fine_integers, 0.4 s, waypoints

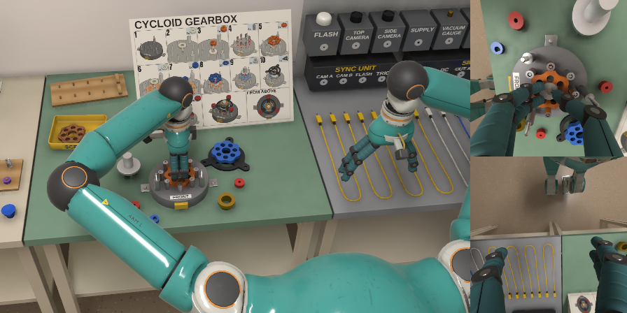R 346 -136 205, 0 0 -100, 0 100 0, 126, tips 0 -75 146, 12 74 147, -12 74 147. L 517 275 64, 1 1 -100, 100 0 1, 11, tips 0 14 145, 12 -14 147, -12 -14 146. Base. Camera -420 301 1081, 68 -12 -72, -13 -99 4
34616,-13585,20544,-8,-31414,-4,12610,0,-7488,14559,1152,7363,14674,-1151,7363,14674,51672,27545,6365,-22155,-22248,-142,1070,0,1384,14487,1152,-1436,14670,-1152,-1356,14644,0,0,0

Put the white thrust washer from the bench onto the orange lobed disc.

34612,-13588,20544,-8,-31414,-5,12610,0,-7487,14560,1151,7360,14675,-1152,7360,14675,51724,27512,6211,-22161,-22254,-151,0,0,-1012,13188,1151,565,13768,-1151,544,13745,12,23,0
